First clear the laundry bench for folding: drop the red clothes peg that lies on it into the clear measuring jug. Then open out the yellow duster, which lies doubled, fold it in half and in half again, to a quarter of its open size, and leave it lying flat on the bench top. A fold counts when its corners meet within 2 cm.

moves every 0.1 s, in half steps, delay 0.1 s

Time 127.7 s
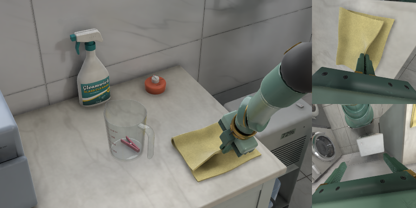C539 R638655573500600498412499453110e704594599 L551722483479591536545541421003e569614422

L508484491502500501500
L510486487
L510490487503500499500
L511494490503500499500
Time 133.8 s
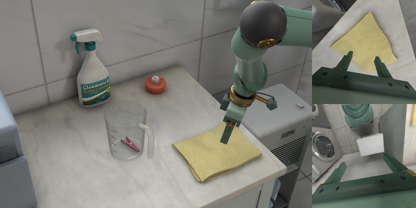C539 R638655573500600498412499453110e704594599 L557721495483598501459494409070e552610451

L521502520482528506503
L523502516484528507500
L523504512483526508503
L523504509483524508500e487558513
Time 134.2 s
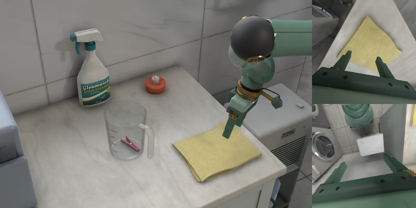C539 R638655573500600498412499453110e704594599 L562722499477597492441479422076e549622452

Re500500500 L518502509483520508500e483508558
L523504512483522508503e478480604
L532508517483524508500
L534508517483526508503
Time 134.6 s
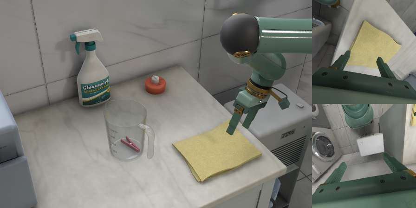C539 R638655573500600498412500453110e704594599 L567723501468593484431465436079e546622472

L536508515481526507500e510490640
L534506514484522507500e523494634
L527506510488518504500e530498608
L517504506492512502500e522496567
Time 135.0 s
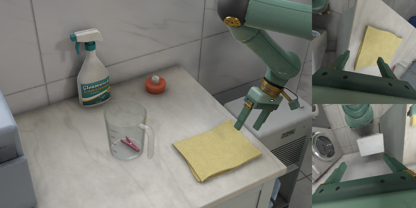C539 R638655573500600498412500453110e704594599 L574725503460589479424455454082e550621501

Le510498525
L501500498500500500505
hold
L500498500500500500497
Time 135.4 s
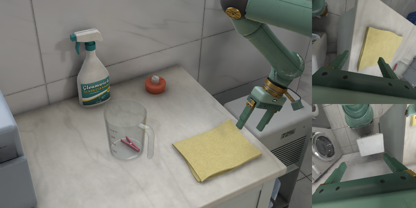C539 R638655573500600498412499453110e704594599 L575726503459589478423454456087e551621504

hold
L501500498
L501500498
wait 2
R501494498 L500494500e505488508
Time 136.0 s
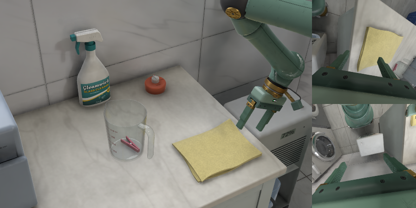C539 R638655573500600498412499453110e704594599 L575726503459589478423454456084e551621504

R501480498e503480495 L500480500e515466518
R503464499502500501500e505464491 L501464498e521446523
R504452498e506454490 L503452499e525434520
R502446497e506450487 L500446500e524430515
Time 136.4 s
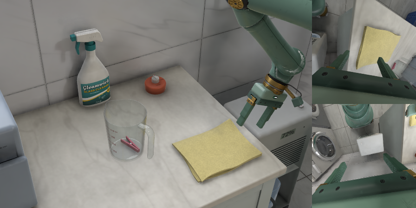C539 R638649573500600499412499453110e705587597 L575720503459589478423454456084e555610508

R500448500e503452488 L500448500e519436507
R499456502e504456490 L500454500e512448500
R499466502e501462494 L500466500e507462497
R500482500e499476497 L501482498e503480499
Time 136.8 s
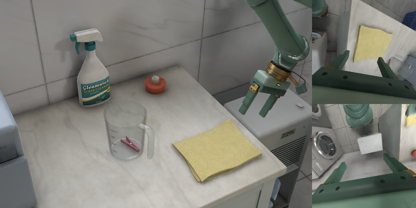C539 R638639573500600499412499453110e706578595 L575709503459589478423454456084e558598509

R500496500
hold
hold
hold
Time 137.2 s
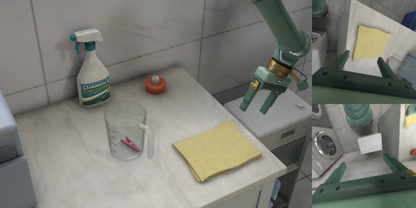C539 R638638573500600499412500453110e706577595 L575708503459589478423454456084e558598509

hold
L498498499
L489494498501498503500
L473486495500496507500
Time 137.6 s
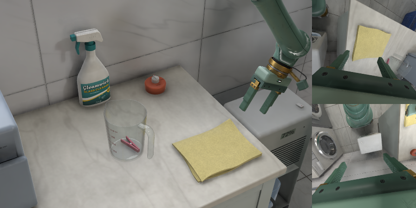C539 R638638573500600499412499453110e706577595 L575708503459589478423454456084e558597508

L456476487500492512500e490478470
L440468479502490515500e486474454
L431462471503486518500e485470444
L423456462501482522500e484468434
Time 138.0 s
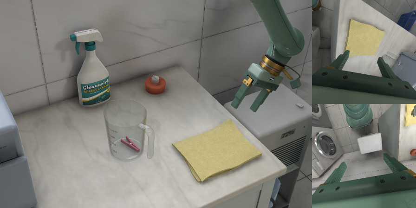C539 R638638573500600499412499453110e706577595 L564703500453585476431448450084e555591499

L420450451500480523500e485468421
R501500498498500499500 L427450439499478521500e489472411
L434454429500476519500e493480401
L447464423498474518500e494492400
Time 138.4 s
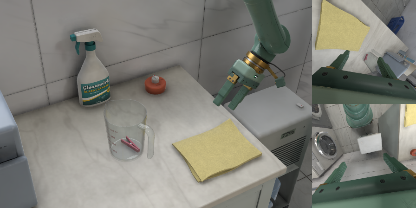C539 R638638573500600498412499453110e706577595 L549694491446578470445440442084e553586484

L464476417497474512500e498508393
L482490419498474508500e501522392
L502508428499478502500e504540399
L518524443499482494500e505556404
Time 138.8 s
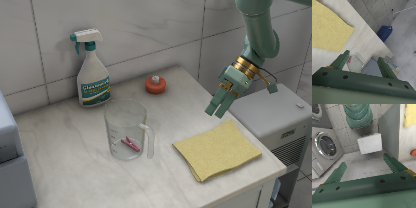C539 R638638573500600498412499453110e706577595 L541690472447574458464436432084e553589455

L533538462499486490500e506576414
L544548482499492486500e506586433
L555556503501498484500e504592455
L559556527502506482500e501598475
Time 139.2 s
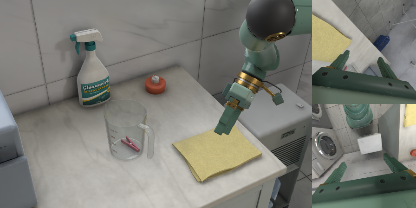C539 R638638573500600498412499453110e706577595 L549699466458578454464439429084e554607440

L559554546503514480500
L558548559504518482500e504594509
L554540569503522483500e500584526
L549530577506526487500e498570538
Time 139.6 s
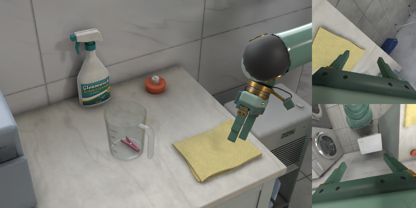C539 R638637573500600498412499453110e706577595 L562710477465585460448447433084e555627442

L544520577504528490500e498562546
L539512574504530493500e499552547
L534508568505528496500e498538548
L528502562504524498500e497530547
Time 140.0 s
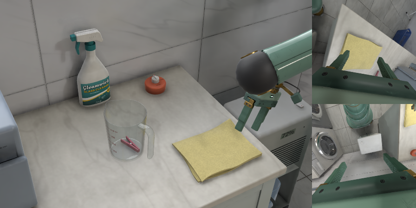C539 R638638573500600498412499453110e706577595 L571714492463588470431453445084e554639452

L521498550503520499500e498522541
L515498540503516499500e499514532
L511498528503512499500e500508523
L506498513
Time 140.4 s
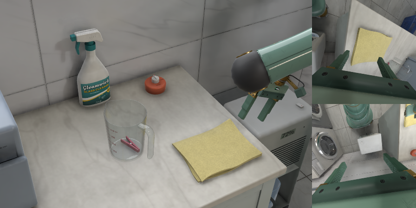C539 R638638573500600498412499453110e706577595 L575714502460589477424454454084e554643460

L502498504500504500500
hold
hold
L502512501500498500504
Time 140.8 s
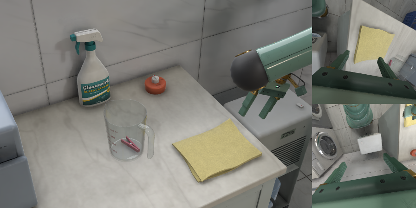C539 R638638573500600498412499453110e706577595 L575713503459589478423454456084e554643460

L502526501
L503540499500500500497
L501550498
L501554498
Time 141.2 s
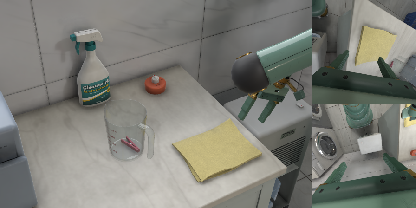C539 R638638573500600498412499453110e706577595 L576719504460589478423454456085e555646461

L503556499
L502550501
L502544501
L501534498
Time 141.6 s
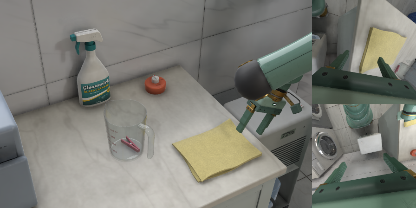C539 R638638573500600498412499453110e706577595 L576732504459589478423454456085e558653463

L500526500
L500518500
L500514500
L500510500
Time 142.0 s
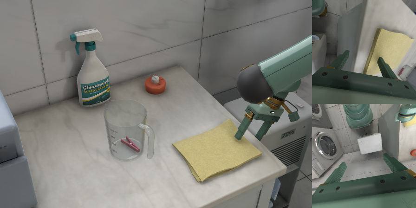C539 R638638573500600498412499453110e706577595 L576737504459589478423454456085e559655463

L501506498
hold
hold
L503502499501500498495
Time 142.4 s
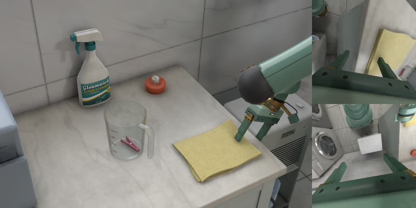C539 R638638573500600498412499453110e706577595 L576739504459589478423454456085e560655464

L504500500501500498488
L506498501
L510500504501500498493
L510500504
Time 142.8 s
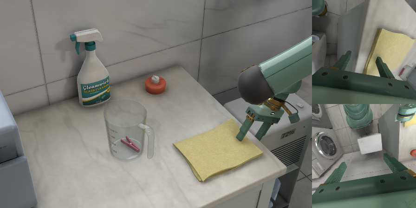C539 R638638573500600498412499453110e706577595 L576738504459588478423453456068e560656464

L510500504501500498493
L508498502
L508500502
hold
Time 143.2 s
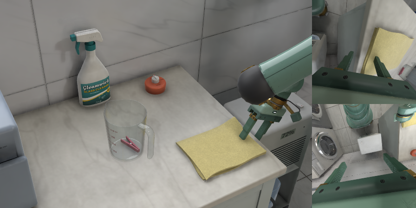C539 R638638573500600498412499453110e706577595 L578738505458588478423453456061e560656464

hold
hold
L506500501501500498493
L508498502501500498485
L510496504
